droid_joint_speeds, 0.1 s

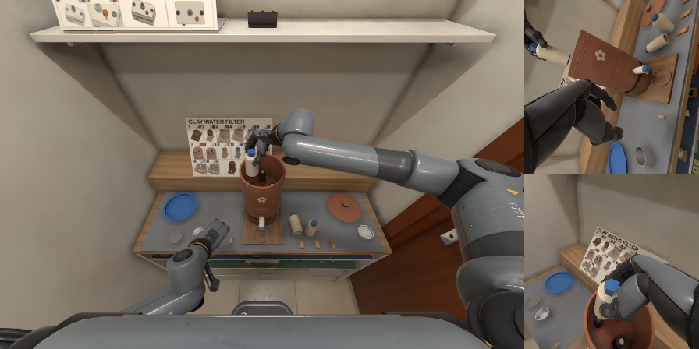R joints 61 53 -67 114 55 -48 69, 568 34 449, -14 40 -91, 94 35 1, 39, tips 17 18 123, 26 74 125, 6 73 125, -14 43 56. L joints -17 54 -52 130 -34 -52 40, 365 165 252, 34 30 -89, -81 58 -11, 20, tips 17 -21 124, 26 -72 125, 6 -44 74, -13 -40 66. Torso joints 926. Base. Head 0 50. Camera 128 1 876, 64 0 -77, 0 -100 0

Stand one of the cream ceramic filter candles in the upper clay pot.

[-0.11, -0.11, -0.08, -0.10, -0.20, 0.08, 0.03, 0.75, 0.000, 0.000, 0.000, 0.000, 0.000, 0.000, 0.000, 0.000, 0.000, 0.000, 0.000, 0.000, 0.00, 0.00, 0.00, 0.00, 0.00, 0.01, 0.00, 0.79, 0.000, 0.000, 0.000, 0.000, 0.000, 0.000, 0.000, 0.000, 0.000, 0.000, 0.000, 0.000, 0.000, 0.000, 0.000, 0.00, 0.00, 0.00]
